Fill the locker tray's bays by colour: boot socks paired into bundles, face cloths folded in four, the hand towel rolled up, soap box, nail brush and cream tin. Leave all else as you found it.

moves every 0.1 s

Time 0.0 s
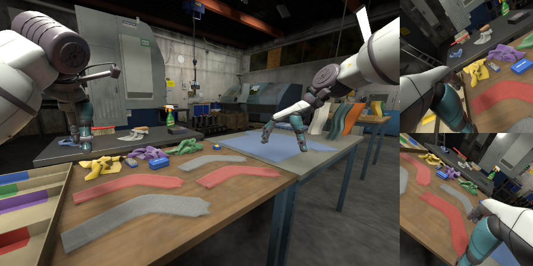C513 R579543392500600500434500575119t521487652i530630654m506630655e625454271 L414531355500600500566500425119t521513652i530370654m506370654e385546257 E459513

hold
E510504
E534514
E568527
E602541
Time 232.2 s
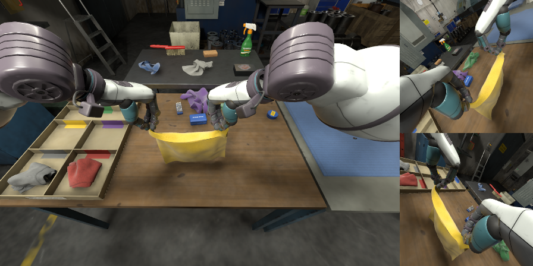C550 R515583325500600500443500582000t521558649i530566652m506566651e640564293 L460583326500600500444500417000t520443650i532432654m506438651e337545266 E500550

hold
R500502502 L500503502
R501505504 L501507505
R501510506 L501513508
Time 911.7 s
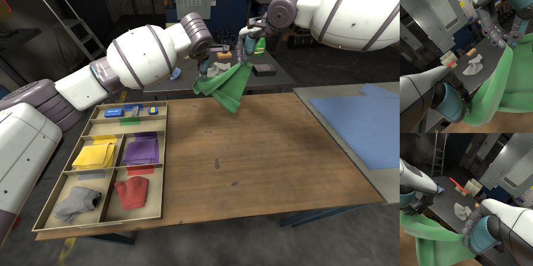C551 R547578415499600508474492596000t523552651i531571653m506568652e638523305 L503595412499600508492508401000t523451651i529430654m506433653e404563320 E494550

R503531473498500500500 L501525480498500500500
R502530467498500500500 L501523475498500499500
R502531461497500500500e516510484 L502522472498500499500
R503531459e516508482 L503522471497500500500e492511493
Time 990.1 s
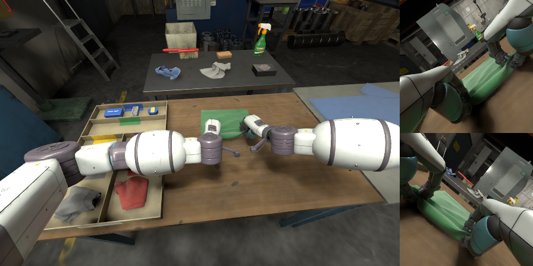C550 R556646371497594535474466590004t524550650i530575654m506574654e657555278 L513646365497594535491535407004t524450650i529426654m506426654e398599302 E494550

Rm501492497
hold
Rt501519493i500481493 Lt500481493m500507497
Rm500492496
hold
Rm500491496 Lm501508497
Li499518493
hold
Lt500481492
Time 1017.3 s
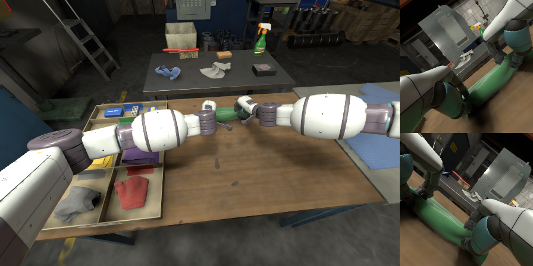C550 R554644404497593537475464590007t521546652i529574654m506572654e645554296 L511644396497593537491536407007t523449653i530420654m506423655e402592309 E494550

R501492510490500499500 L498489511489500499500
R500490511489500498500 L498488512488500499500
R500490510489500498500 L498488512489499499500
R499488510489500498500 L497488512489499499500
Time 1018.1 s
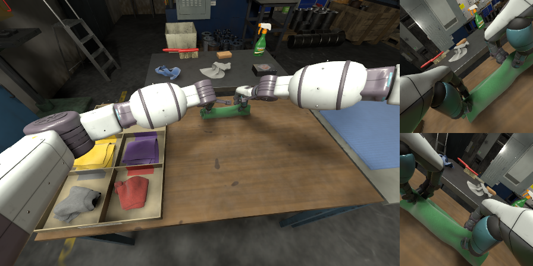C551 R553637410499599511474489596006t521545652i529573654m506571654e637538306 L510637403499599511492511401007t523450653i530421654m506424655e406581315 E494550

Rm501491496
hold
Rt503526490 L499501500
hold
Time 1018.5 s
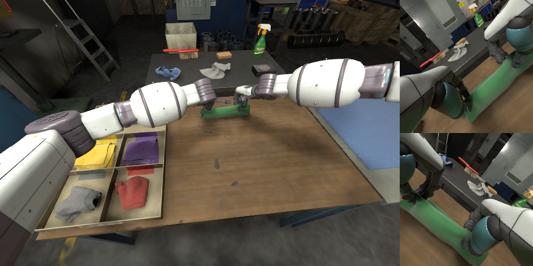C550 R553638411499599510474490596006t522545653i530573654m507571654e636537308 L510637404499599511492510401007t523450653i530421654m506424655e406581315 E494550

hold
hold
R500494500 L499496501499499500500
R500488501499499500500 L499490502
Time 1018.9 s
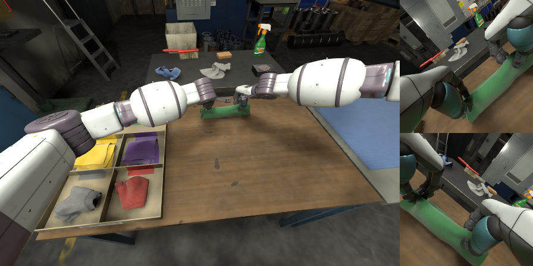C551 R553637411499599510474490596006t522545653i530573654m507571654e636537307 L510636404499599510492510401007t523450653i530421653m506424655e406581315 E494550

R500481502498498500500 L498482504498498500500
R498478503498498500500 L497478504497497500500e501487507
R496475502498498500500e498482502 L496475505497497500500e500484508
R495475502498498500500e497480502 L495475504497497500500e499485507
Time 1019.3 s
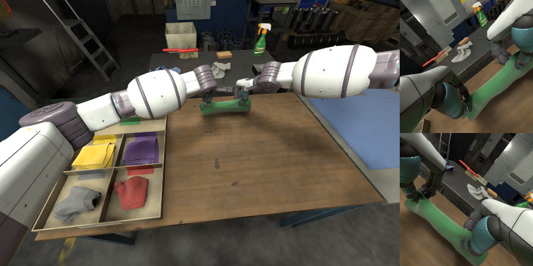C551 R552627411499600508471492595006t522545653i530573654m507571654e636531307 L509627405499600507495507400007t523450653i530421653m506424655e407576317 E494550

R494473502498498500500 L494473504498498500500e499485504
R493474501497499500500 L492474502497498500500e497486503
R488471499497499499500 L489474501497499500500e492486501
R482472497497500499500 L483475499497500500500e487487499
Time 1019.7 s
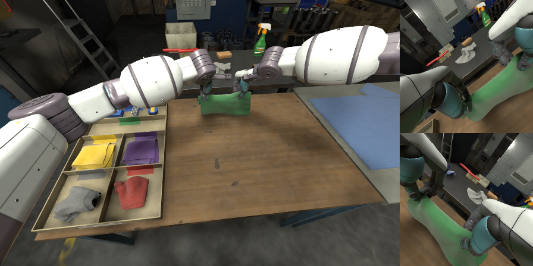C550 R548617411499600504469496595006t522545653i530572654m507571654e634523308 L505616406499600503497503400007t522450653i530421653m506424655e405570319 E494550

R474470497498501499500 L476473499498501500500e481485496
R470473497497501500500 L470475498497501499500e477486493
R466479496 L467481497e475489491
R465485496498500499500 L466486498497500500500
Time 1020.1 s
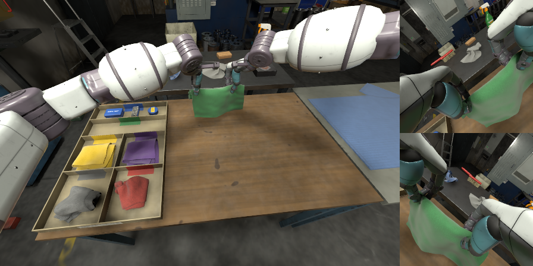C550 R536607410499600501470498595006t522545653i530572654m507571654e629518311 L494607405500600501496501400007t522450653i530421653m506424655e396565316 E494550

R463491495498501499500 L465491497498501500500
R462493496 L464493497
R458495495e475495517 L460495495i500512496
R455496494e472494518 L457495493e467495480
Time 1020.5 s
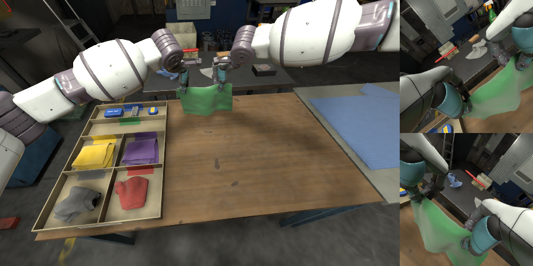C551 R520604407500600500471500596006t522545653i530572654m507571654e620515318 L478605403500600500495500400007t523450653i530422653m506424655e385564310 E494550

R452497493500501500500e469495518 L452496493500501500500e465494477
R451498493e467497519 L450497495e465495475
R449499493e464497519 L448498496499501500500e466496474
R448500493e462498518 L447498496e468496473
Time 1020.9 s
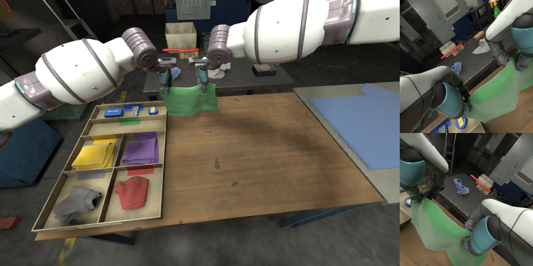C550 R500603405500600500472500596006t522545653i530572654m507571654e607513325 L458603401500600500494500400007t523450653i530422653m506424655e371562300 E494550

R449500492500501500500e462498517 L447497495e469495472
R450498492e462498515 L449497494500501500500e471494472
R452499491501501500500e462499514 L451499492e473496472
R453499492e462499513 L453500493e475496472
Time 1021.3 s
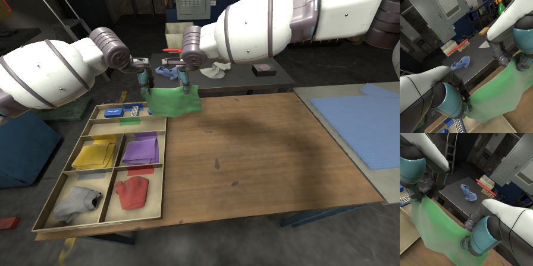C551 R480603402500600500474500596006t522545653i530572654m507571654e591513332 L437602399499600500493500400007t523450653i530422653m506424655e359560289 E494550

R454500491e462499511 L454501493
R455500491e462501510 L453501493499500500500
R455501492e462502509 L453500492
R455501493e461503508 L453499492
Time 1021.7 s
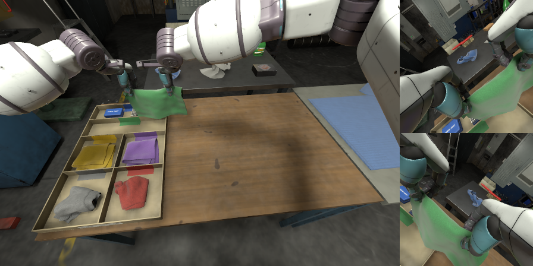C551 R462603398500600500474500596006t522545653i530572654m507571654e576513336 L419602396500600499492499400007t523450653i530422653m506424655e350558278 E494550

R456502494e460504507 L454502491
R456499495e461503505 L454500493
R458500494e462504504 L456501494
R460503493e463505503 L459502494
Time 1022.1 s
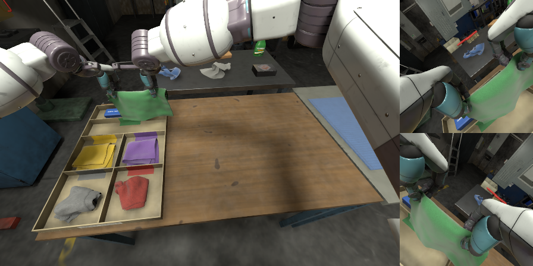C550 R444604396500600500474500596006t522545653i530572654m507571654e560514339 L401603393500600499492499400007t523450653i530422653m506424655e343556268 E494550

R464504493e467506502 L463504494
R467502493e470503500 L466502495
R473502494e474504500 L472504495
R477504495e478505500 L478504495
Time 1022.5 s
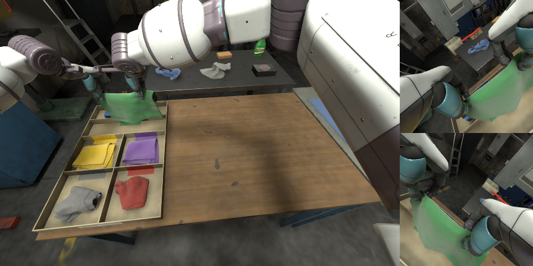C550 R431605394500600501474500596006t522545653i530572654m507571654e547516339 L388604391500600499492499400007t523450653i530422653m506424655e340555261 E494550

R481509496e481508500 L483510495
R484511498e483508500 L484512496
R486515499e485509500 L486515497
R489525497e486516501 L489523496
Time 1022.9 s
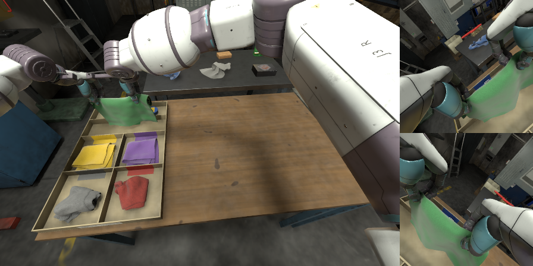C550 R425610392500600500474500596006t522545653i530572654m507571654e540519339 L382610389500600499492499400007t523450653i530422653m506424655e338555257 E494550

R492518499e490511501 L492516499
R496510500 L495510500
R500508498
hold
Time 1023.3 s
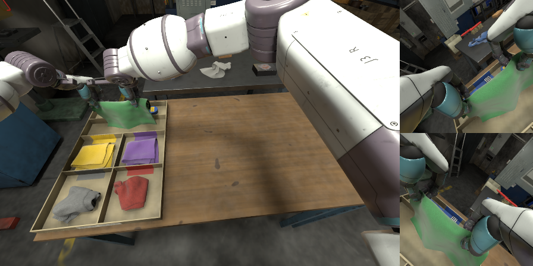C551 R423614392500600501474499596006t522545653i530572654m507571654e537522339 L380613389500600499492499400007t523450653i530422653m506424655e338557255 E494550

R500499500 L500499500
hold
hold
hold
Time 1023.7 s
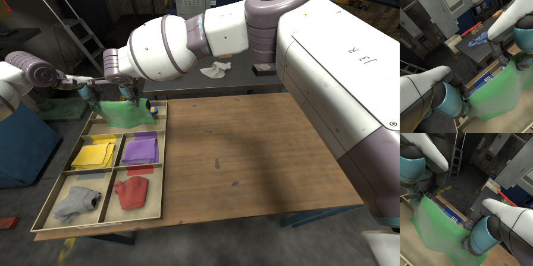C551 R423614392500600501474499596006t522545653i530572654m507571654e537522339 L380613389500600499493499400007t523450653i530422653m506424655e338557255 E494550

hold
hold
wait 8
R499498503502501500500 L500500503503500500500
R498497506505501501500 L500499506506500500500
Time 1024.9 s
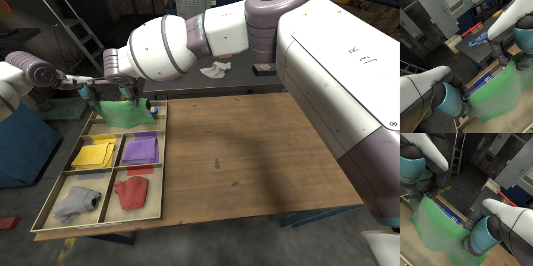C551 R423614392500600502474498597006t522545653i530572654m507571654e537522339 L380613389500600501492501400007t523450653i530422653m506424655e337557255 E494550

R497496508509500501500 L500500508509500501500
R497497509511500501500 L500499508512500501500i499512496
R498497507513500501500 L500499507513501501500
R499499506513500501500e497498499 L500499505514501501500
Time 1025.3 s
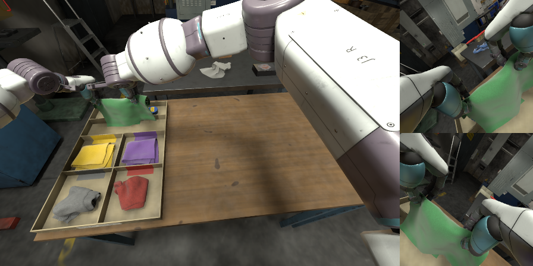C551 R422612396499599516474485595006t521545653i530572654m507571654e536522339 L380613393498599515492515401006t523449653i530421653m506424656e336558252 E494550

R500499503513500501500m500490496e497497499 L501499503513500501500
R500501501511500501500 L501501500512500501500
R501507497508500501500 L500507496509500501500
R501511494505500501500i499483494e503516502 L500511494
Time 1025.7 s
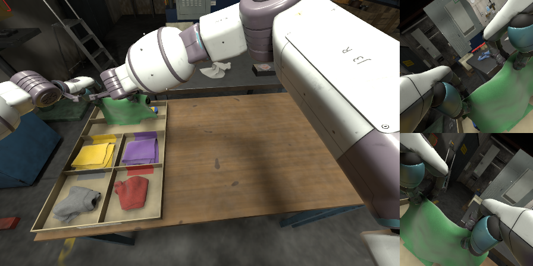C550 R422613397497595530475470592006t521546652i530572654m506572655e535522339 L380613394497595531491530405006t522449653i529421653m506423656e335560247 E494550

R501513492503500500500e506523503 L501514493503500500500
R501513492502500500500t503526490i499482493e504520502 L502512492
R501513490 L502513489
R500508489 L500508489
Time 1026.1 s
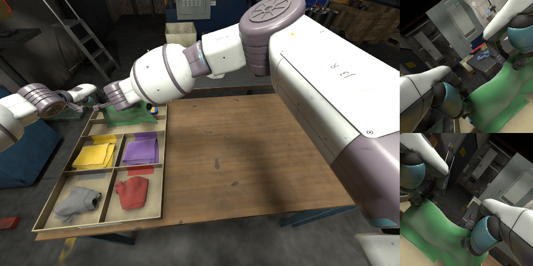C551 R422619395497594533475467591006t521546652i529573654m506571655e536530340 L381620391497594533491533406006t522449653i529421653m506423656e334562243 E494550

R500507488 L500508488
R500508487499500500500 L501508488
R501508488 L501507489499500500500
R502509488498500500500 L501507489
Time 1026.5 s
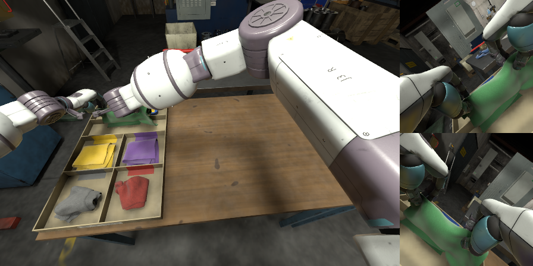C550 R422622390497595532474468591006t521546653i529573654m506571655e537532340 L381623386497594533491533406006t522449653i529421653m506423656e333562240 E494550

R502508489498500499500e499500500 L502506489498500500500
R501508489497500499500e498500500 L502507489496500499500
R501508489496500499500e499501500 L502507490496500499500
R501508489496501500500e501503501 L501507491496500500500
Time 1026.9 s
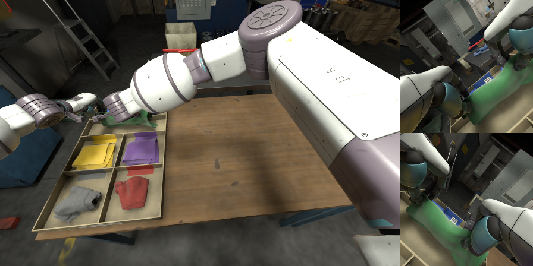C550 R423625385497596529474472592006t521546653i529573654m506571655e537533340 L381625382497596529491529405006t522449653i529421653m506423656e333561238 E494550

R501506492497500500500 L501507492497500500500e499497498
R501505493497500499500 L501505494497500499500
L499500497
L500502498499500500500
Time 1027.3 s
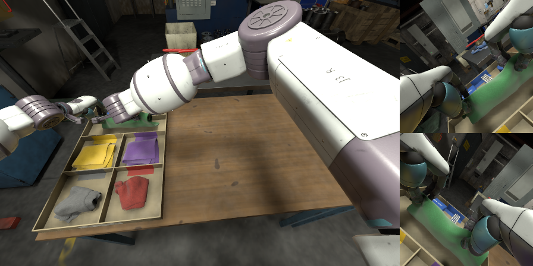C550 R423627382498597525474475593006t521546653i529572654m506571655e537533340 L382628379498597526492525404006t522449653i529421653m506423656e332560237 E494550

R500501500
hold
L500500500
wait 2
R500501499 L500501499
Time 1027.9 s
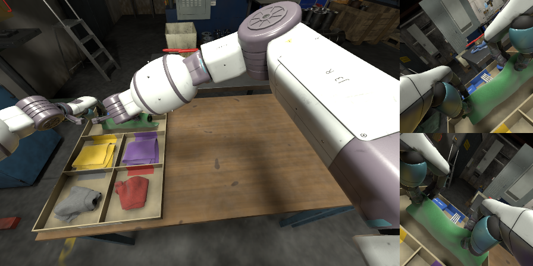C551 R423628382498597525474475593006t521546653i529572654m506571655e537533340 L382628379498597526491525404006t522449653i529421653m506423656e332560237 E494550

R501502499499500500500 L500502498499500500500
R501504498498500500500 L500504496498500500500
R501505498497500500500 L499505495497500499500
R501506496496500500500 L499507494496500499500
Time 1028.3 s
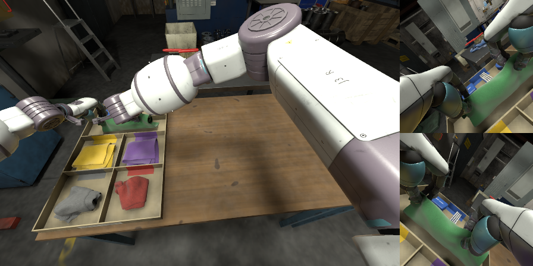C551 R423629381498597523474478594006t521546653i529572654m506571655e537534340 L382629378498597523491523403006t522449653i529421653m506423656e332560237 E494550

R501506496496500500500 L499507494496500499500
R501507496497500500500 L500508495496500500500
R502507497497500500500 L500508496496500500500
R501507498496500500500 L500508497495500500500
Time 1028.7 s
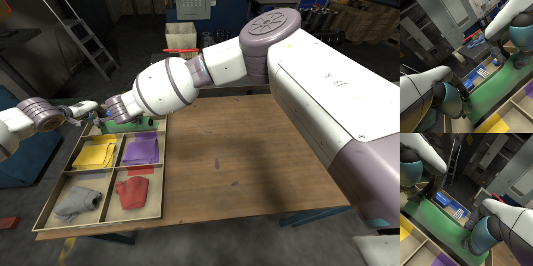C550 R424632379498598518474482595006t521545653i529572654m506571655e538536340 L381632375499598518491518402006t523449653i529421653m506423656e332560237 E494550

R501507499494500500500 L499507497494500499500
R500508498492500499500 L499508498493500499500
R501509498491500499500 L500508498491500499500
R500509498491500499500e500502500 L500508499490500499500
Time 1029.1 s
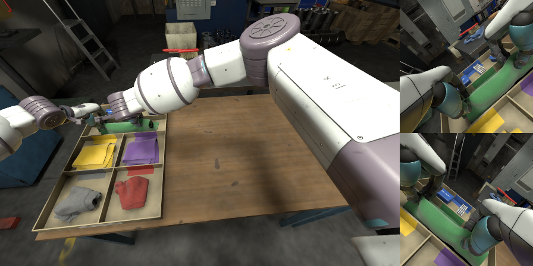C550 R424635378499600508474492596006t521545653i529572654m506571654e539538340 L381636374500600509491508401006t523449653i529421653m506424655e333561240 E494550

R501509501490500499500e500502500 L500507500490500499500
R500506503489499499500 L500507503490500499500
R500506506489500499500m500490496 L500507506489499499500
R500505508490500500500 L500506508489499499500
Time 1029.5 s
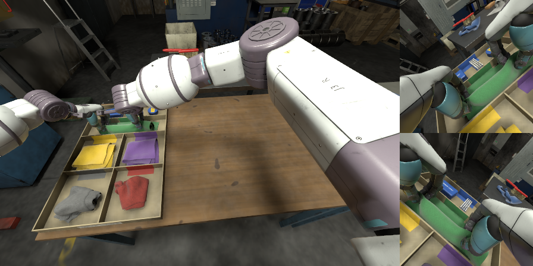C550 R424638379501600494474506596006t521545653i529572654m506570654e538540340 L381638374501600494492495400006t523449653i529422653m506424655e335562247 E494550

R500504507492500500500 L499504508491500500500
R500502505495500500500t503528489i500483493 L499502505
L499500502498500500500
hold
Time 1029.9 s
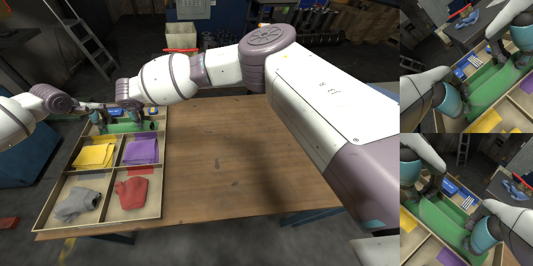C551 R424639380501599486474514595005t521545653i529571654m505570654e538542340 L381639376502599486492486401006t523449653i529422653m506424655e337563251 E494550

hold
L500501500
hold
hold
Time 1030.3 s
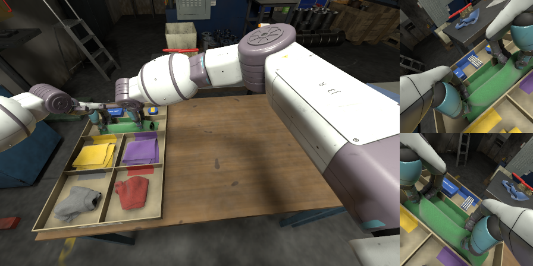C551 R424639380501599486474513596005t521545653i529571654m505570654e538542340 L381639376502599486492486401006t523449653i529422653m506424655e337563252 E494550

R500501501
hold
R501501500
hold
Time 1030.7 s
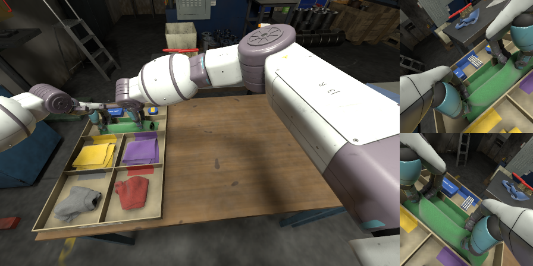C550 R424639380501599486474513596005t521545653i529571654m505570654e538542340 L381639376502599486492487401006t523449653i529422653m506424655e337563252 E494550

hold
hold
R500500501
R499501502 L499501501
R499501503499500500500 L499501502499500500500
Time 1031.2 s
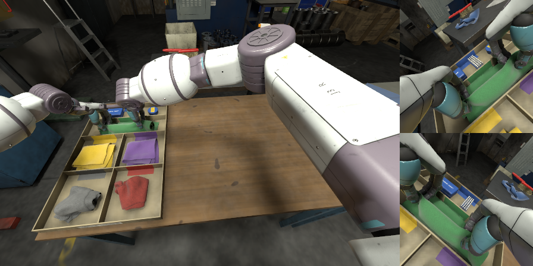C550 R424640381501599486474513596005t521545653i529571654m505570654e538542340 L381640376502599486492486401006t523449653i529422653m506424655e337563252 E494550

R498501504498500499500 L499501504498500500500
R498501505 L499501505
R498501504 L499501506498500500500
R498501505499500500500 L500502505498500500500
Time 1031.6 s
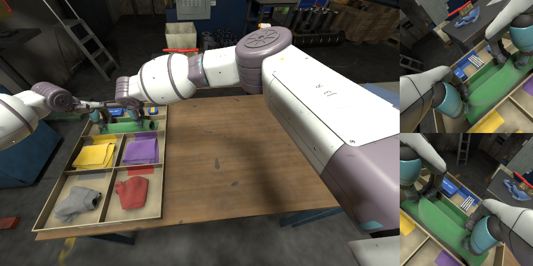C550 R423640382502599485474515595005t521545653i529571654m505570654e537543340 L381640378502599484491484402006t523449653i529422653m506424655e338564254 E494550

R498500505498500500500e495499500 L500501506498500500500
R499501505 L499502505e502498507
R500501506 L499501505
R500501506 L499500505
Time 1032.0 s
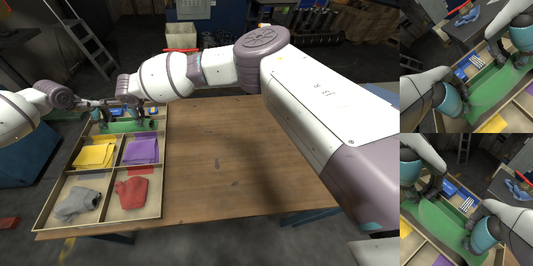C550 R423640384502599483474517595005t521545653i529571654m505570654e535542340 L380640380502598483491483402006t523449653i529422653m506424655e339563257 E494550

R500502505 L500502504
R500502505 L499502504
R500501505 L500501503
R500501504 L500501502
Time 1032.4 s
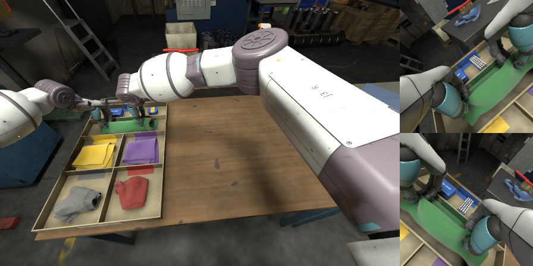C550 R423640386501598483474517595005t521545653i529571654m505570654e535543340 L380640381502598483491483402006t523449653i529422653m506424655e340564258 E494550

hold
hold
L500501500
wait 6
R500500500501500500500 L500500501501500501500
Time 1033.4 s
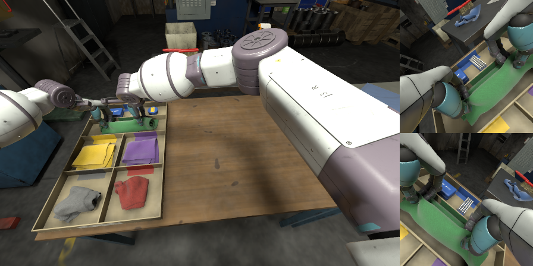C550 R423640386501599483474517595005t521545653i529571654m505570654e535544340 L380640381502599483491483402006t523449653i529422653m506424655e340564258 E494550

R500500499503500500500 L500500501503500501500
R501500499507500500500t503525491i500485495m501492497 L500499501506500501500t501477491i500508498m500510496
R500500499510500501500t502514495i501491497m501496498 L500499501509500501500t501481493i500506499m500509497
R500500499511500501500t500501499i501500500m500502500 L500498501512500501500t501484494m501508497
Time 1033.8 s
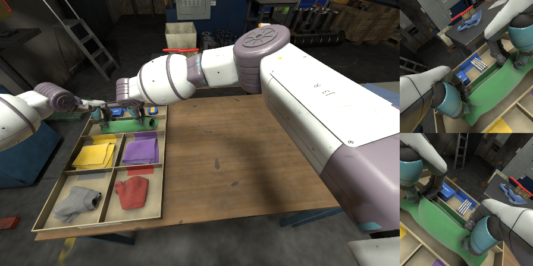C550 R423640387501600493474507596007t522544653i530572654m506570655e535542340 L381640382500600492491493401007t523450653i530421654m505424655e339564255 E494550

R500500500512500501500t500501500e500494500 L500499501512500501500t500494497i500507500m501506498
R500499500512500501500t500498500i500503500m500505500e499494500 L501499501512500501500t499507500i500504501m501501499
R500498500512499501500t499500500i500501500m500502500e499496500 L500498502512500501500i500506501m500503499
R500499500512500501500t500497500i500503500m500505500e499499500 L500499502512500501500t498507499i500503500m500500499
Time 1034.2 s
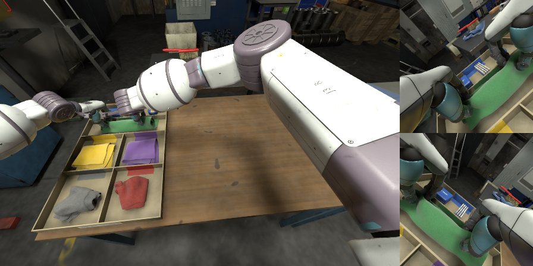C550 R423639387499600510473490596014t521541654i530575655m506575655e536540340 L380639383498600509492509401013t522458654i530424655m506425655e337564249 E494550

R500499501512500501500t500499500i499501500m500501500 L501498504512500501500m500501499
R500500501510500501500t500496500i499503500m500503500 L500500503511500501500t498504499i500500499m500498499
R500499503509500501500t500498500i500501500m500499500e501509500 L499499504510500500500i500499499
R500500504509500500500t500495499i500502500m500502500e501511500 L499499504509500500500t499505500i500496500m500496500
